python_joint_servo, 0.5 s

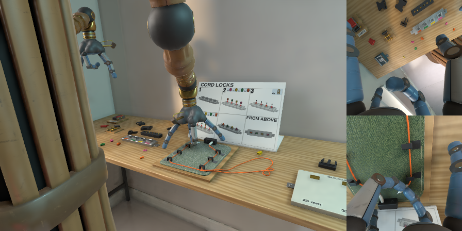R joints 17 6 -32 66 1 -70 -9, 542 -166 25, 2 -4 -100, 91 41 0, 0, tips 0 -9 163, 132 0 168, 0 11 162, -132 0 168. L joints 8 9 4 106 -1 -115 78, 578 341 344, 0 0 -100, 0 -100 0, 195, tips 0 110 179, 144 0 159, 0 -110 179, 26 0 114. Torso joints 725. Base. Camera -325 -431 419, 89 36 -27, 36 -93 -8
right.servo_j([0.297, 0.108, -0.562, 1.149, 0.016, -1.227, -0.159])
right.gripper.move(0.000)
right.move_thumb(0.000, -0.009, 0.163)
right.move_index(0.132, 0.000, 0.168)
right.move_middle(0.000, 0.011, 0.162)
right.move_ring(-0.132, 0.000, 0.168)
left.servo_j([0.141, 0.163, 0.066, 1.852, -0.011, -2.014, 1.360])
left.gripper.move(0.195)
left.move_thumb(0.000, 0.110, 0.179)
left.move_index(0.144, 0.000, 0.159)
left.move_middle(0.000, -0.110, 0.179)
left.move_ring(0.026, 0.000, 0.114)
torso.move(0.725)
base.move(0.000, 0.000, 0.000)

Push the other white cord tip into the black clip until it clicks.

right.servo_j([0.309, 0.096, -0.560, 1.181, 0.010, -1.248, -0.222])
right.move_thumb(0.000, -0.009, 0.161)
right.move_index(0.133, 0.000, 0.168)
right.move_middle(0.000, 0.008, 0.160)
left.move_index(0.146, 0.000, 0.158)
